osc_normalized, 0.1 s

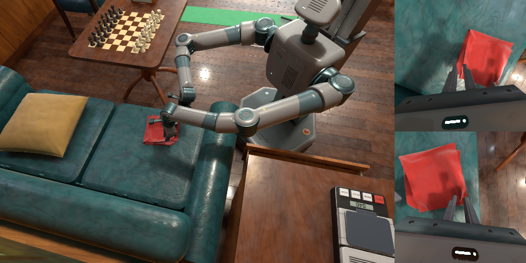R 646 -241 487, 23 -25 -94, -83 -56 -5, 23. L 771 -131 532, 18 -13 -97, -17 -98 10, 18. Camera 885 471 1604, -22 -44 -87, -85 52 -5

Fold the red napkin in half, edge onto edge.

[0.018, -0.025, 0.019, 0.027, 0.050, 0.070, 0.59, 0.000, 0.000, 0.000, 0.000, 0.000, 0.000, 0.72]
